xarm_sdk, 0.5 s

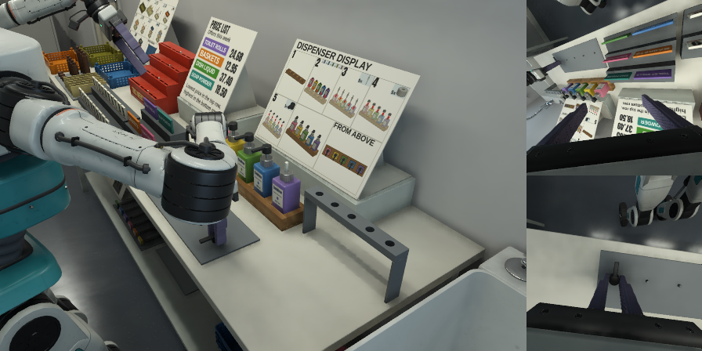R 323 -336 851, 0 0 -100, 29 96 0, 23. L 540 174 1090, 21 -60 -77, 41 77 -48, 128. Base. Camera -177 -895 1445, 66 55 -51, 64 -77 0
right.set_servo_cartesian([323.3, -336.3, 850.6, 180.0, 0.0, 163.2])
right.set_gripper_position(154)
left.set_servo_cartesian([539.8, 173.5, 1090.1, -148.2, 24.3, 166.1])
left.set_gripper_position(850)
base.move(0.0, 0.0, 0.0)

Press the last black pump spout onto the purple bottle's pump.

right.set_servo_cartesian([351.0, -345.4, 918.0, 180.0, 0.0, 163.2])
right.set_gripper_position(1)
left.set_servo_cartesian([539.7, 173.7, 1090.2, -148.2, 24.3, 166.1])
base.move(-0.1, 0.1, 0.0)
